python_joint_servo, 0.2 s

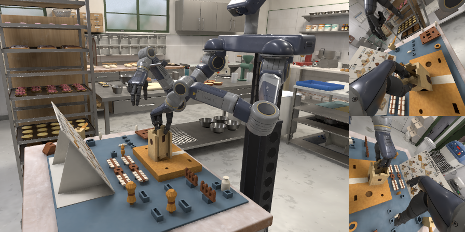R joints 9 48 -1 96 33 -115 -31, 521 -172 1162, 1 0 -100, 71 71 1, 96, tips 15 -12 123, 23 106 124, 6 106 125, -10 40 66, -21 39 60. L joints 33 65 -75 91 75 -68 -17, 500 28 1070, 1 -1 -100, -39 92 -1, 6, tips 15 -36 124, 24 -56 125, 6 -57 125, -10 -43 56, -22 -41 51. Torso joints 707. Base. Camera 954 981 1448, -45 -85 -28, -88 47 1
right.servo_j([0.160, 0.846, -0.020, 1.676, 0.584, -2.009, -0.538])
right.gripper.move(0.096)
right.move_thumb(0.015, -0.012, 0.123)
right.move_index(0.023, 0.106, 0.124)
right.move_middle(0.006, 0.106, 0.125)
right.move_ring(-0.010, 0.040, 0.066)
right.move_little(-0.021, 0.039, 0.060)
left.servo_j([0.581, 1.134, -1.301, 1.580, 1.304, -1.188, -0.304])
left.gripper.move(0.006)
left.move_thumb(0.015, -0.036, 0.124)
left.move_index(0.024, -0.056, 0.125)
left.move_middle(0.006, -0.057, 0.125)
left.move_ring(-0.010, -0.043, 0.056)
left.move_little(-0.022, -0.041, 0.051)
torso.move(0.707)
base.move(0.000, 0.000, 0.000)

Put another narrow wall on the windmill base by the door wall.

right.servo_j([0.160, 0.848, -0.019, 1.676, 0.584, -2.011, -0.537])
right.move_ring(-0.010, 0.041, 0.066)
left.servo_j([0.564, 1.157, -1.291, 1.510, 1.429, -1.219, -0.507])
left.gripper.move(0.000)
left.move_thumb(0.016, -0.045, 0.121)
left.move_index(0.023, -0.052, 0.123)
left.move_middle(0.006, -0.053, 0.123)
left.move_ring(-0.010, -0.042, 0.056)
left.move_little(-0.021, -0.041, 0.051)
